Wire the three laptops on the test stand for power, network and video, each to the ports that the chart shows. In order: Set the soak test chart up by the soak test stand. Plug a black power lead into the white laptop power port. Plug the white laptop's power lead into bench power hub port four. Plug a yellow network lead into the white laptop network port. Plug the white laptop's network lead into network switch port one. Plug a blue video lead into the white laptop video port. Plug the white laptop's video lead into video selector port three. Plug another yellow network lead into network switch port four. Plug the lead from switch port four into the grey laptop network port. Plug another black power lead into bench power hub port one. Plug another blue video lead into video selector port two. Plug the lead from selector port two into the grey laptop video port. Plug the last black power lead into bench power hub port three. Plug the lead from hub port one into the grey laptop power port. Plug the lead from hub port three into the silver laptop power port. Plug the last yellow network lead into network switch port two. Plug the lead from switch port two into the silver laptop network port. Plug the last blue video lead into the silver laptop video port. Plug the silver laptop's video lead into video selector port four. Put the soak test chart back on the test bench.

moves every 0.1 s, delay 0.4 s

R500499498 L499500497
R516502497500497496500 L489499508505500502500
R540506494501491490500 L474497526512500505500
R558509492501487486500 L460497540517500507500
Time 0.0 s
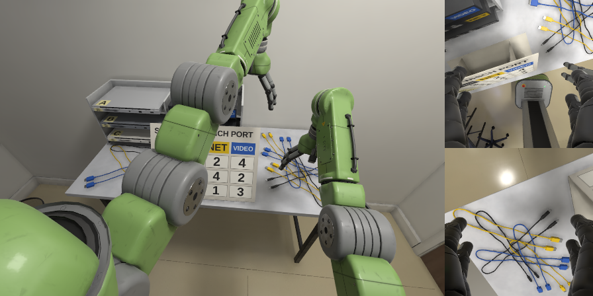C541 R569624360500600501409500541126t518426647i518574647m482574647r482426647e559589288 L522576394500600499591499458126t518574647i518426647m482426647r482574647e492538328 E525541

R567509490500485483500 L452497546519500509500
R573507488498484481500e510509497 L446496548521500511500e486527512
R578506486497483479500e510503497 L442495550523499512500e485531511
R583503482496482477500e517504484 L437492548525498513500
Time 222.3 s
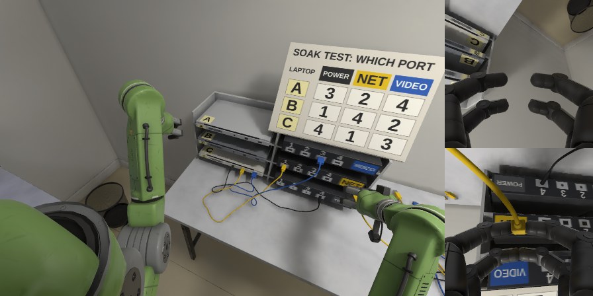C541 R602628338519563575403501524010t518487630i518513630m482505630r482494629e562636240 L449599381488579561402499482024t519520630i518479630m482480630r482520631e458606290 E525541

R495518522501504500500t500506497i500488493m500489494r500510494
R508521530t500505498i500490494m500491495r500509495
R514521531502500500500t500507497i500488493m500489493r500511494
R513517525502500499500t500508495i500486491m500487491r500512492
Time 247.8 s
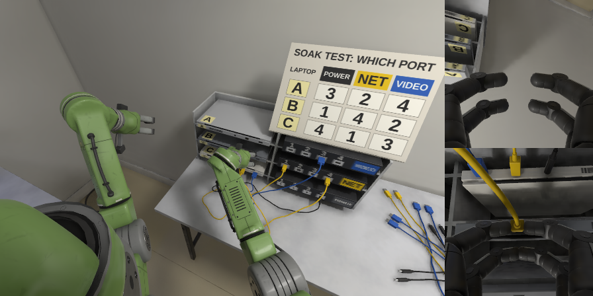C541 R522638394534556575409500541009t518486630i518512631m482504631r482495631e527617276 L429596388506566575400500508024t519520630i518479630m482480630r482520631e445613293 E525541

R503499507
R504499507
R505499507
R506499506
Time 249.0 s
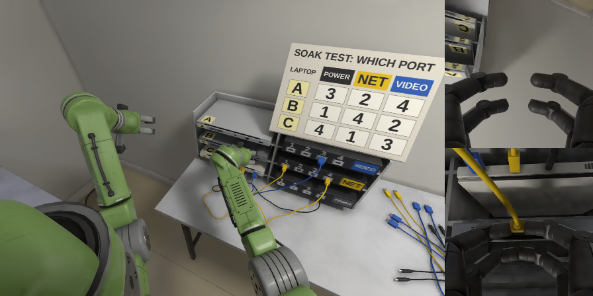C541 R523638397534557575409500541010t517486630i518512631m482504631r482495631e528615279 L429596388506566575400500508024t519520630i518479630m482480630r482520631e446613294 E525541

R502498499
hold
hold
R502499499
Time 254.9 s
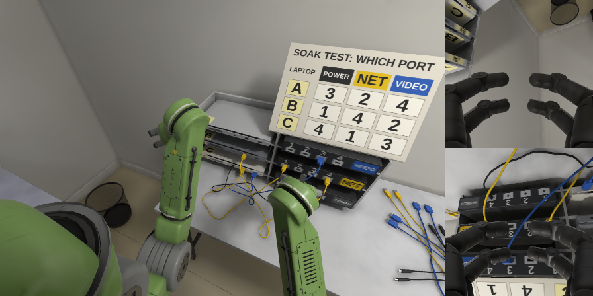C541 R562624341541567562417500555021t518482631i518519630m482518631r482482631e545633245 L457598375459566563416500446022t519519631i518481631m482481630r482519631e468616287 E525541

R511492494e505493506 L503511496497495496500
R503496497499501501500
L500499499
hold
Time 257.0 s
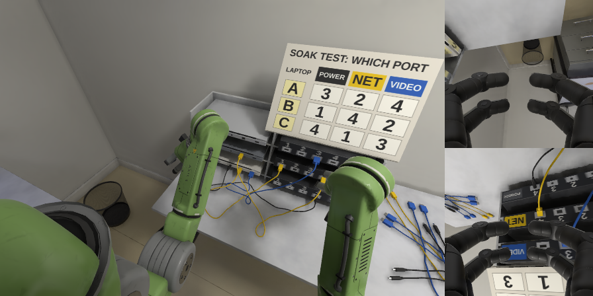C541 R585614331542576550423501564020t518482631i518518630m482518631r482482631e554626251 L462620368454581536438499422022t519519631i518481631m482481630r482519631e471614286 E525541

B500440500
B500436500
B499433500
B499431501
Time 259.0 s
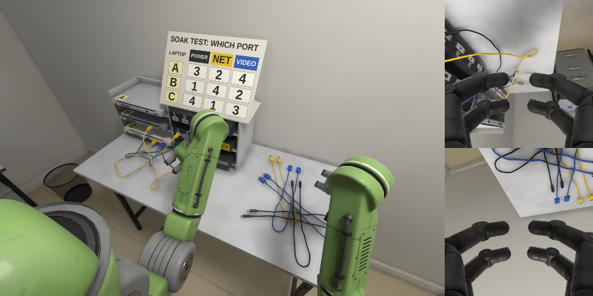C541 R584615332542576550423500564020t518482631i518518630m482518631r482482631e553626251 L461620369454581536438499422022t519519631i518481631m482481630r482519631e470614286 E525541

hold
hold
hold
hold
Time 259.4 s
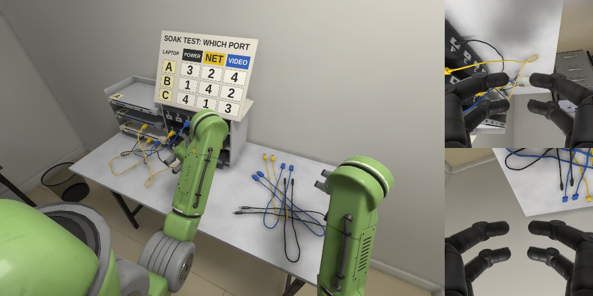C541 R584615332542576550423500564020t518482631i518518630m482518631r482482631e551626252 L461620369454581536438499422022t519519631i518481631m482481630r482519631e469614287 E525541

hold
hold
hold
R506498497501502499500 L502505500499496499500
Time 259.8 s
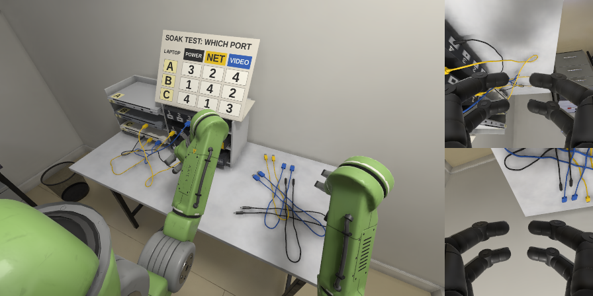C541 R584614332542576550423500564020t518482631i518518630m482518631r482482631e553626252 L462620369454581536438499422022t519519631i518481631m482481630r482519631e470614287 E525541

R516495496502504498500 L505513501499492498500
R529491494503507497500 L508523504498486497500
R540487491504509496500 L511532506497480495500
R548485488504511496500 L515539506497476493500
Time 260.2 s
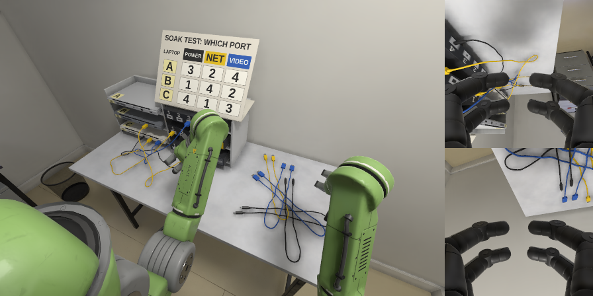C541 R584615332542576550423500564020t518482631i518518630m482518631r482482631e552626252 L461620369454581536438499422022t519519631i518481631m482481630r482519631e470614287 E525541

R551484485504511495500 L519541504498474492500
R548485480503510496500 L525536497499474493500
R544487474501509499500 L532530488500475493500
R540489466499507502500 L538524480500477494500
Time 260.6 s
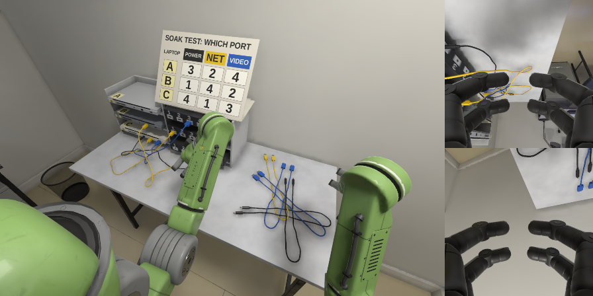C541 R596611330550572549430501571020t518482631i518518630m482518631r482482631e556626253 L464630370452584523455499411022t519519631i518481631m482481630r482519631e471611290 E525541

R537491460497505504500e521492493 L543520474500477495500e513489501
R536492458497504505500e513496498 L547518470501477495500e514494499
R536492459497503505500 L548517469501477495500
R534493461496503505500 L546516471501479495500e513500498
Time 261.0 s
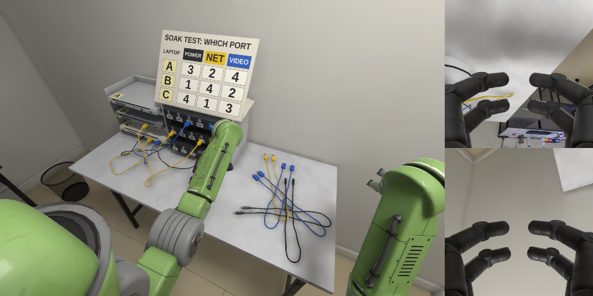C541 R614606323559568544440501580020t518482631i518518630m482518631r482482631e563624252 L473644369454589505487499401022t519519631i518481631m482481630r482519631e475605296 E525541

R529494465496503505500 L541513474501481496500
R521495474497502503500 L529510480501485497500e509506499
R513495483498502502500 L518506488501490497500
R505497491 L508503495
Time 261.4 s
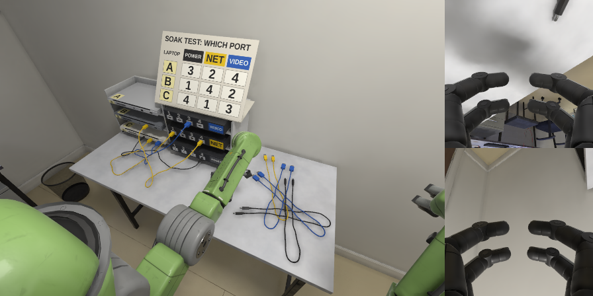C541 R632603305557574537445500584020t518482631i518518630m482518631r482482631e572621249 L494655356462592490525500403022t519519631i518481631m482481630r482519631e480602296 E525541

L502500498
L499500499
hold
hold
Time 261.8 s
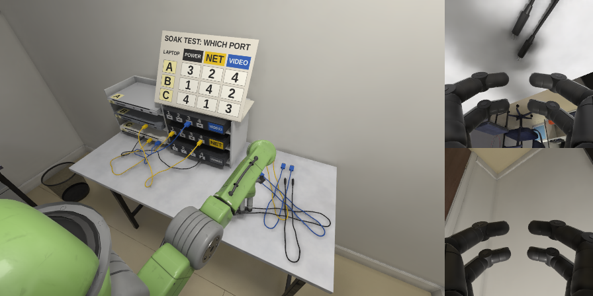C541 R642601293553578532448500586020t518482631i518518630m482518631r482482631e577615244 L508660347469594484546500411022t519519631i518481631m482481630r482519631e484603295 E525541

hold
R498498500 L498500500
hold
hold
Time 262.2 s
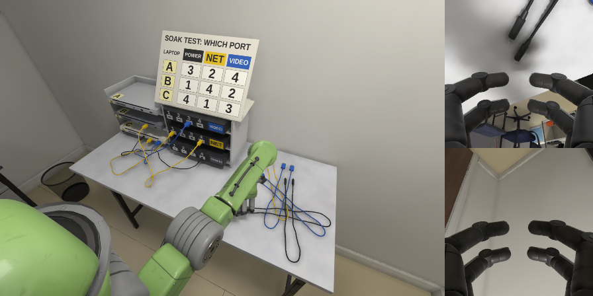C541 R642600292553579531449501586020t518482631i518518630m482518631r482482631e577614244 L509660346470594484547499412022t519519631i518481631m482481630r482519631e484603294 E525541

L498499499
hold
hold
L501506499499498501500t500502500i500499500m500498500r500502500
L503513499498496503500
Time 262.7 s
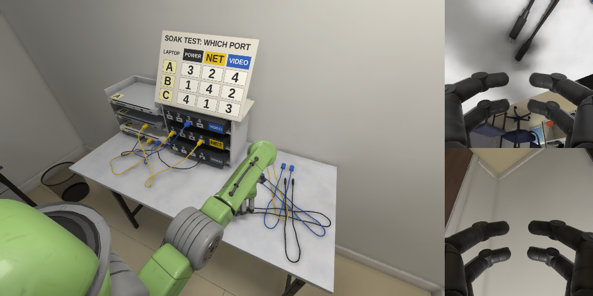C541 R642600293553579531449501586020t518482631i518518630m482518631r482482631e577614244 L509660347470594483547499412022t519519631i518481631m482481630r482519631e484603294 E525541

L505521498498494504500
L506525498498493504500i500499500
L503523498
L500518498500498500500
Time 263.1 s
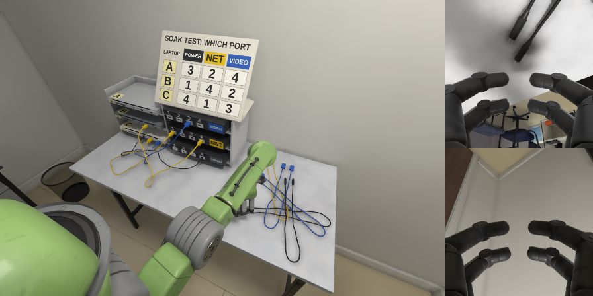C541 R642600293553578531449501586020t518482631i518518630m482518631r482482631e577614244 L509662347469593482548499412023t519520631i518480631m482480630r482520631e484603295 E525541

L498512498500499500500
L498507498
L498504499
R499500500
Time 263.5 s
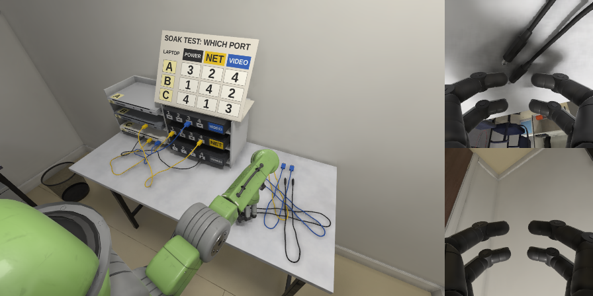C541 R642600293553579531449501586020t518482631i518518630m482518631r482482631e577614244 L511670346466591477555499416025t519521631i518480631m482479631r482521631e488606298 E525541

hold
hold
L500503499t500498501i500502501m500503500r500497500
L502503499t500495501i500504501m500505500r500495500
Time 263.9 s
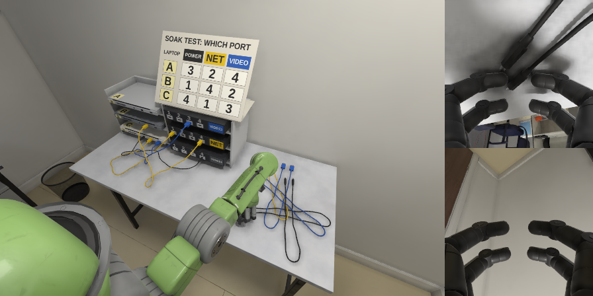C541 R642600293553578531449501586020t518482631i518518630m482518631r482482631e577614245 L511674346466591477555499417025t519521630i518480630m482479631r482521631e488608299 E525541

Lr500495500
Li500504501m500505500r500495500
Lt500498501i500504501m500505500r500495500
L498503498t500498501i500504501m500505500r500495500
Lt500498501i500504501m500505500r500495500
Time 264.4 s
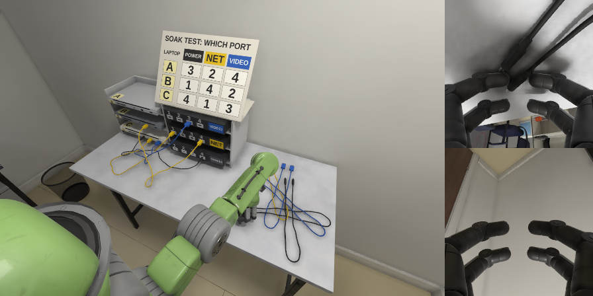C541 R642600293553578531449501586020t518482631i518518630m482518631r482482631e577614245 L512674346466591477555499417018t519517630i518482629m482483631r482517631e488608299 E525541

Lt500497501i500504501m500505500r500495500
Lt500502501i500499501m500505500r500495500
Lm500505500r500495500
Lt500500501i500501500m500501499r500499499
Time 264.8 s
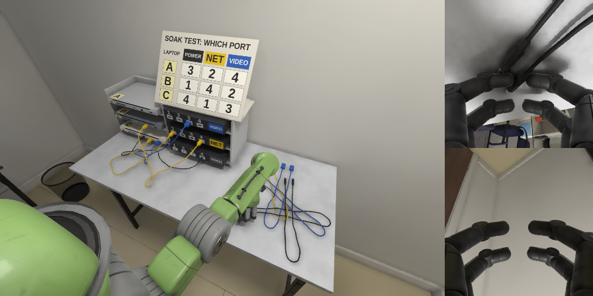C541 R642600293553578531449501586020t518482631i518518630m482518631r482482631e577614245 L512674346467591477555499417012t519515630i518487630m482488631r482512631e488608299 E525541

Lt500497500i500504499m500503497r500496497
Lt500495499i500507498m500506495r500493495
L498503498500501500500i500508497m500507496
L497502497500505500500t500496499i500508497r500493496
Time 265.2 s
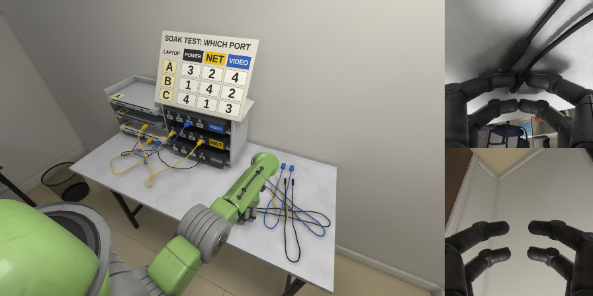C541 R642600293553579531449501586020t518482631i518518630m482518631r482482631e577614244 L512674346466591477555499417010t519514629i518488629m482493631r482507631e488608299 E525541

L496500496499510501500t500496499m500507497
L495499495499517501500i500508497e498511490
L495497495499522500500e496512486
L494497494500524500500e495508484
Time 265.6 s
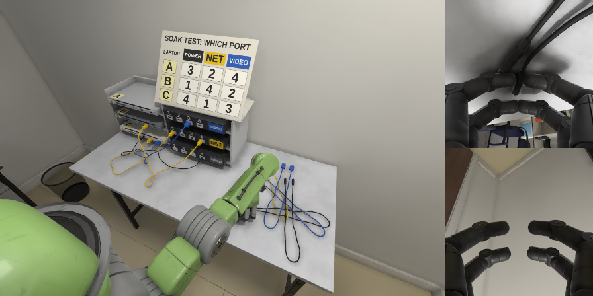C541 R642600293553579531449501586020t518482631i518518630m482518631r482482631e577614244 L512674346467592478554500416007t519512629i518489629m482494629r482506630e488608299 E525541

L494498495500525500500i500507497r500493497e494503483
Re500499500 L495501495500525501500t500498499i500504498m500504498r500496498e493509483
L496502495500524501500t500498500m500503499r500497499
L497503495500521503500
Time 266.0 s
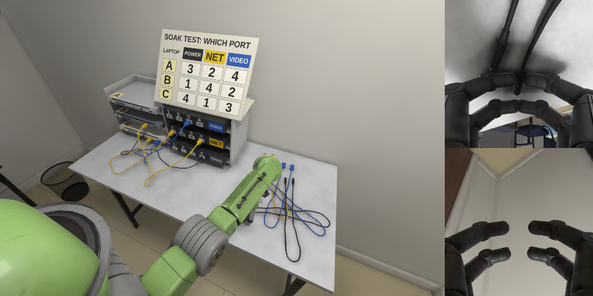C541 R642599293553579531449501586020t518482631i518518630m482518631r482482631e577613244 L510672345462591487531499405006t519512630i518490630m482494630r482506630e487611294 E525541

L498502496500518506500m500504498r500496498
L499502497501511513500t500497499i500505497r500495497
L500501498503505520500i500506497m500506497r500494497
L501501498504501524500t500497499i500507497r500493496
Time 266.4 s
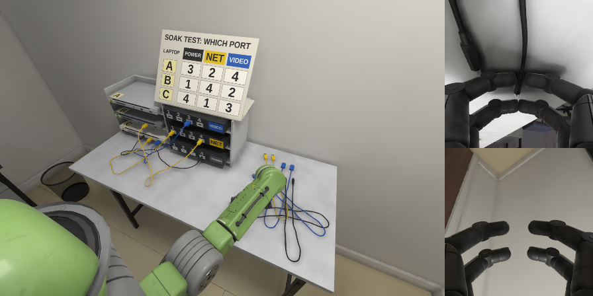C541 R642599293553579531449501586020t518482631i518518630m482518631r482482631e577613244 L508672344459591502495500400006t519512630i518490630m482494630r482506630e483615286 E525541

L500501498504500524500i500508497m500507496
L500501498503500520500t500496499i500509497m500508496r500492496
L498501498502500514500
L497502499502499508500i500509496r500492495
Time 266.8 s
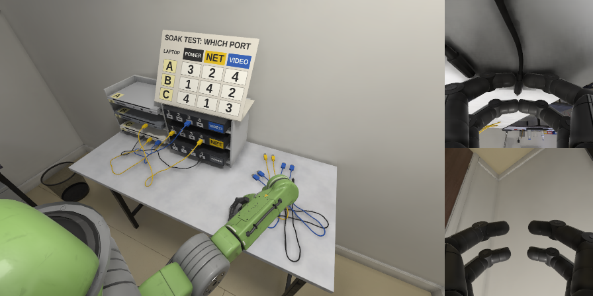C541 R642599293553578531449501586020t518482631i518518630m482518631r482482631e577613245 L508671344441580511481500402006t519511629i518489629m482494630r482506630e487616285 E525541

L496502499501499503500
hold
hold
Lt500494498i500511495m500510494r500490494
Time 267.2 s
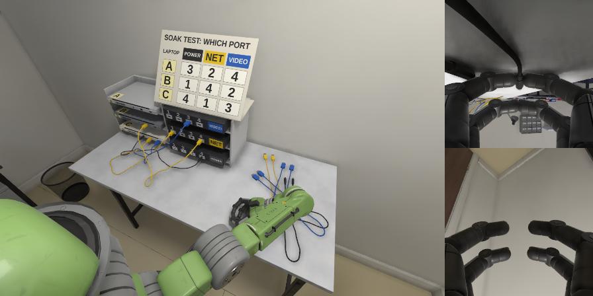C541 R642600293553579531449501586020t518482631i518518630m482518631r482482631e577613244 L509670344423562514481499402005t519511629i518490630m482494630r482506630e497613289 E525541

Lt500490495i500516490m500516489r500484489
Lt500488493i500519487m500518486r500481486
Li500520487m500519486
Lt500488493
L497502499
L497500499
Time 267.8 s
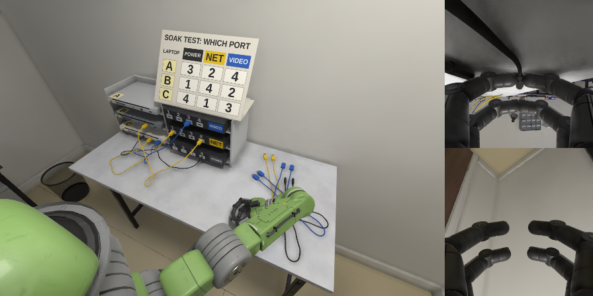C541 R642599293553579531449501586020t518482631i518518630m482518631r482482631e577613244 L509670344423562514481499402005t519511630i518490630m482494630r482506630e498612289 E525541

L497497499
L497492499
L498487499t500491495i500516490m500514491r500486491
L499485499t500494497i500510494m500509495r500491495
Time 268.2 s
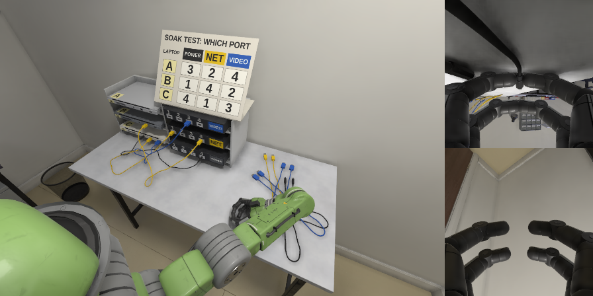C541 R642599293553579531449501586020t518482631i518518630m482518631r482482631e577613244 L509669344423562514481499402005t519511630i518490630m482495630r482505630e498612289 E525541

L499486500
L499492500
L499497500
hold
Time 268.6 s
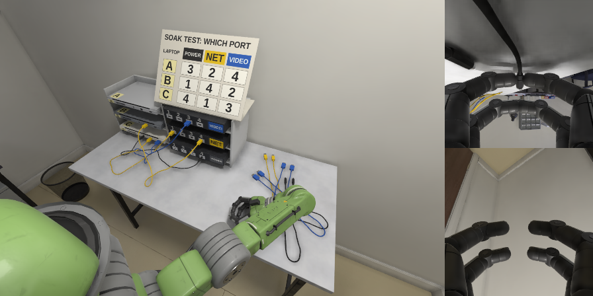C541 R642599293553579531449501586020t518482631i518518630m482518631r482482631e577613244 L508666343422561514481499402005t519511630i518490630m482495630r482505630e498610289 E525541

hold
hold
L499506499
L499514499
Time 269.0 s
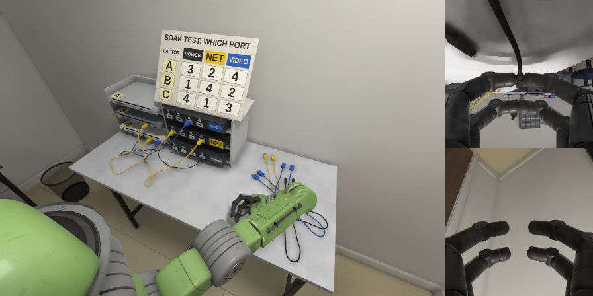C541 R642599293553579531449501586020t518482631i518518630m482518631r482482631e577613244 L508663343422561514482499402005t519511630i518490630m482495630r482505630e498608289 E525541

L499516499
L499513499
L499508499
hold
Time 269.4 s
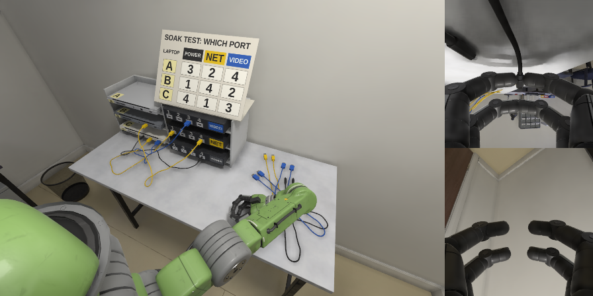C541 R642599293553578531449501586020t518482631i518518630m482518631r482482631e577613244 L508665343422561514482499402005t519511631i518490630m482495630r482505630e498608289 E525541

Li500511493m500510494r500490493
Lt500492495i500513492m500512493r500488492
Lt500494496i500511494m500510494r500490494
Lt500498499i500504498m500504498r500496498
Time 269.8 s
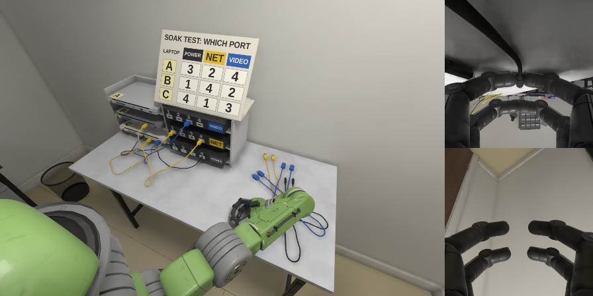C541 R642599293553578531449501586020t518482631i518518630m482518631r482482631e577613244 L508669343422561514482499402005t519511630i518490630m482495630r482505630e499611289 E525541

Lt500501500i500499500m500499500r500501500
Lm500499500r500501500
Lt500502500i500497500m500498499r500502499
Lt500504500i500497500m500498499r500502499
L499501499t500507501i500493500m500493500r500507500
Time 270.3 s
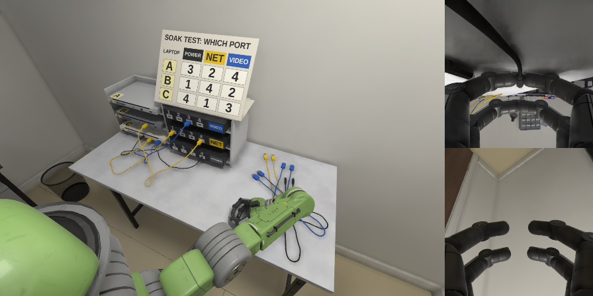C541 R642599293553579531449501586020t518482631i518518630m482518631r482482631e577613244 L508669344422561514482499402005t519511630i518490630m482495630r482505630e499611289 E525541

Lt500513503i500487501m500488501r500513501
Lt500513503i500487501
Lt500511503i500489501r500507500
Lt500508502m500497500
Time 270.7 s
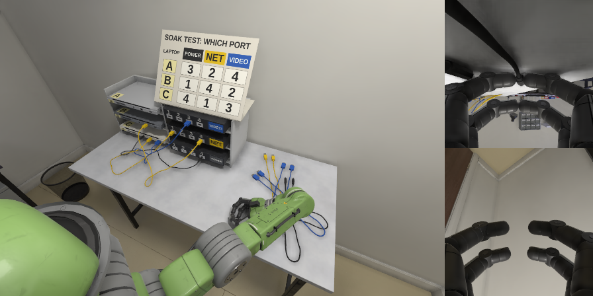C541 R642599293553579531449501586020t518482631i518518630m482518631r482482631e577613244 L508669343422561514482499402007t519512629i518489630m482492630r482508630e499611289 E525541

hold
Lt500503501i500499500
Lt500498501
Lt500495500i500504500
